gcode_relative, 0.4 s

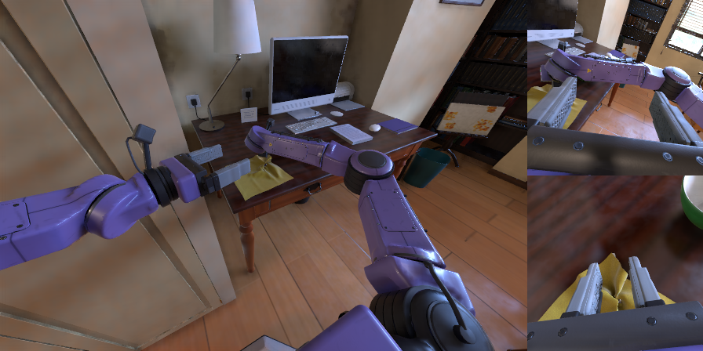R 729 -365 77, 58 -49 -65, -65 -76 0, 36. L 437 -112 288, 28 -96 -7, -95 -29 12, 94. Camera 126 -38 504, 68 -34 -65, -45 -89 0

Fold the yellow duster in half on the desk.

T1 G91 G1 X17.1 Y70.2 Z-11.8 A-0.9 B-1.1 C14.0 S49.3
